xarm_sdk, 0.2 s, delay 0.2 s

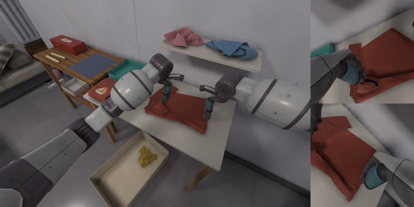R 694 -172 798, -40 3 -91, 91 -8 -40, 0, tips 18 58 149, 26 68 154, 6 65 153. L 752 71 820, -33 3 -94, -94 8 33, 0, tips 18 -51 153, 30 -59 152, 6 -66 154. Base. Head 12 48. Camera 216 16 1382, 66 14 -74, 21 -98 0
right.set_servo_cartesian([693.7, -171.7, 797.5, -156.1, 0.3, 85.2])
right.set_gripper_position(0)
right.move_thumb(18.3, 58.0, 149.3)
right.move_index(25.8, 68.1, 154.0)
right.move_middle(6.0, 64.6, 152.6)
left.set_servo_cartesian([752.3, 71.4, 819.9, 160.6, 0.0, -95.1])
left.set_gripper_position(0)
left.move_thumb(17.7, -50.9, 153.3)
left.move_index(30.1, -59.4, 152.3)
left.move_middle(5.8, -65.9, 154.3)
base.move(0.0, 0.0, 0.0)
head.move(12.0, 48.0)

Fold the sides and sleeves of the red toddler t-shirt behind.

right.set_servo_cartesian([701.0, -171.9, 790.4, -154.5, 0.4, 85.2])
right.move_thumb(25.2, 81.0, 138.3)
right.move_index(28.6, 46.5, 144.6)
right.move_middle(6.8, 57.2, 148.4)
left.set_servo_cartesian([767.0, 70.5, 804.1, 160.6, 0.0, -95.1])
left.move_thumb(22.6, -68.5, 147.3)
left.move_index(29.1, -54.4, 150.6)
left.move_middle(6.0, -61.4, 151.7)
base.move(0.2, 0.0, 0.0)
